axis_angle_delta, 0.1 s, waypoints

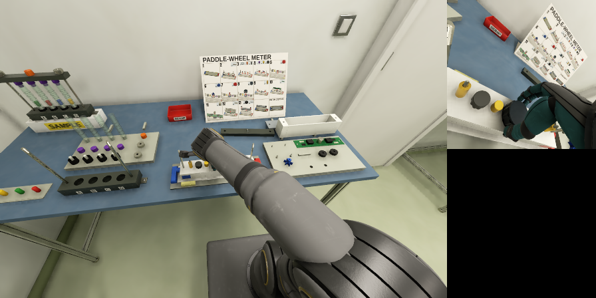R 391 128 66, -1 0 -100, 94 -35 -1, 50, tips 13 8 105, 20 70 105, 5 70 105. Base. Head -7 47. Camera 18 150 530, 68 -8 -73, -12 -99 0

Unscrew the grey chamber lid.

position: 0.0 0.1 0.0; rotation: -0.01 -0.02 -1.00 31.3; gripper: 4.3; thumb: 0.0 0.5 0.0; index: 0.0 -0.5 0.0; middle: 0.0 -0.5 0.0
base: 0.0 0.0 0.0
head: 0.5 0.1
